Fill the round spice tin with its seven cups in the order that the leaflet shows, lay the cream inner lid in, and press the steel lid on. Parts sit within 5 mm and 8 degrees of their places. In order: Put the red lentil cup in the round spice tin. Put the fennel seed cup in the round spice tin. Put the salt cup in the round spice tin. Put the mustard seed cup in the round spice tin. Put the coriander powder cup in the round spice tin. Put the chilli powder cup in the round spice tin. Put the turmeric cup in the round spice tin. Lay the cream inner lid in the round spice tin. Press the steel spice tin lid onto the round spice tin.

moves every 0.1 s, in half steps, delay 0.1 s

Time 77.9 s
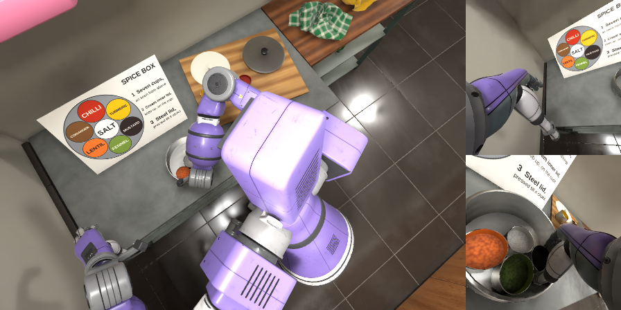C575 R487755311521598504484499599042t515507624i515585626m506544568r490542560e501671345 L429684239500600500584500446096t515512623i521394624m504394625r487393622e464672161

Rr500499505
Rr500499504
hold
hold
R500494500
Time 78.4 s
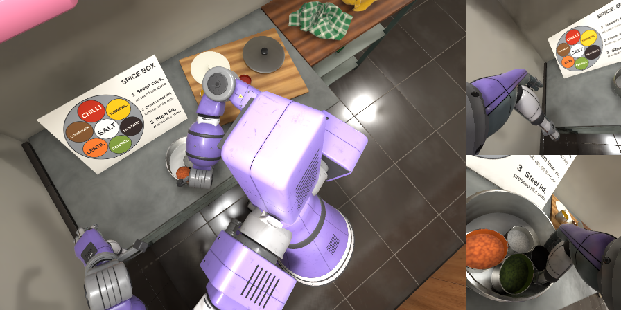C575 R487755311521598504484499599041t515508624i515585626m506543574r490541565e501671345 L429684239500600500584500446096t515512623i521394624m504394625r487393622e464672161

R500488500m500500501
R500476500
R500466500
R500454500
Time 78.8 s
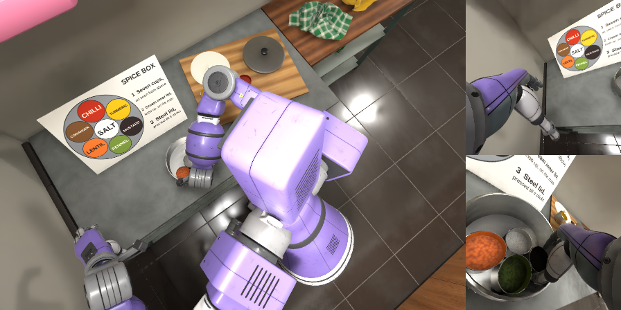C575 R487752311520598504484499599041t515508624i515585626m506543574r490541566e501669345 L429684239500600500584500446096t515512623i521394624m504394625r487393622e464672161

R501444504
R506444521499494502500
R512450542498490507500
R518468566496486509500e559448558
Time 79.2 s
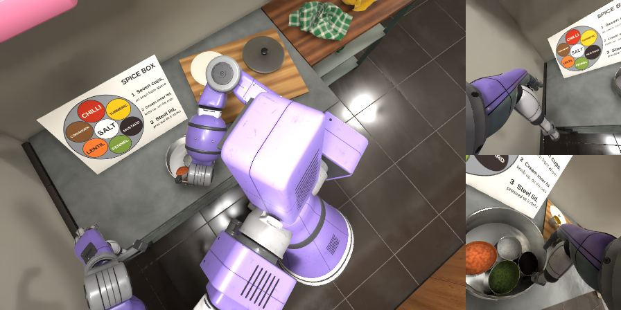C575 R488742313520598504483499599041t515508624i515585626m506543575r490541566e504662349 L429684239500600500584500446096t515512623i521394624m504394625r487393622e464672161

R523488583494484510500e579456570
R525500593495484512500e596470578
R527502592495484512500e604484571
R527502590495484512500e618492569
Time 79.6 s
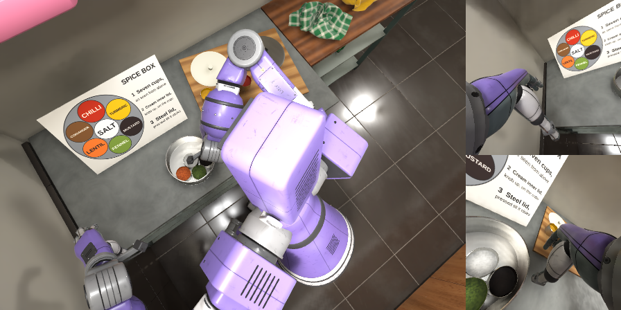C575 R492738329512599502472501596041t515508624i515585626m506543575r490541566e519653363 L429684239500600500584500445096t515512623i521394624m504394625r487393622e464672161

R524500589495484512500e639520570
R524502589495484512500e658548563
R525502593495484512500e674562546 Le501498498
R526500595495484514500e674562521
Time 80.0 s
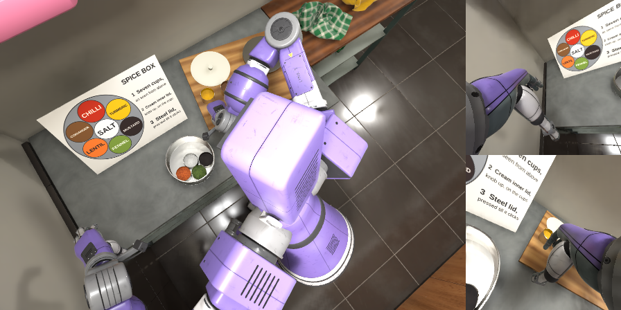C575 R496738347504600499461503592041t515508624i515585626m506543575r490541566e547656377 L429685239500600500584500445096t515512623i521394624m504394625r487393622e464673161

R526500595497484513500e664552501
R525502593497484511500e643536486
R525502591497484511500e620522476
R525502591495484512500
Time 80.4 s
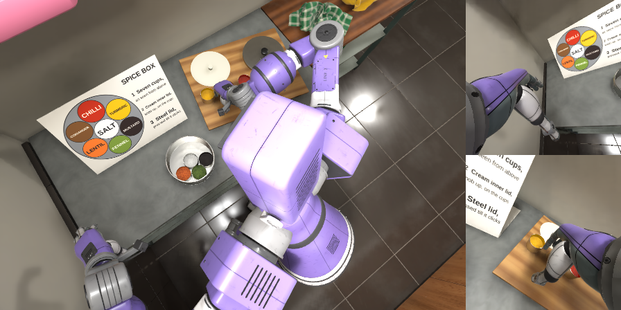C575 R501738367496600496450502587041t515508624i515585626m506543575r490541566e581667379 L429684239500600500584500445096t515512623i521394624m504394625r487393622e464673161

R523500583495486512500
R520504573496488509500
R515512562498492507500
R508524537
